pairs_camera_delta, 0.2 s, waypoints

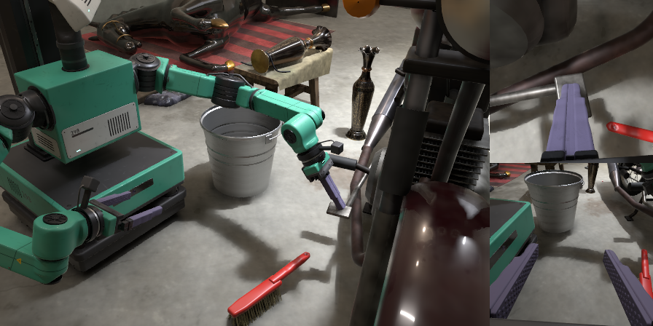R -231 90 973, 47 -16 87, 85 33 -40, 80. L 250 109 1147, 51 84 18, -50 46 -73, 0. Camera 921, 0 -84 -54

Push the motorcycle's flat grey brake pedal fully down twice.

R: position x=+1 y=+1 z=+1 rotation rx=+0.0 ry=-0.1 rz=+0.2 | L: position x=+0 y=-13 z=-8 rotation rx=+0.6 ry=-0.4 rz=+0.9
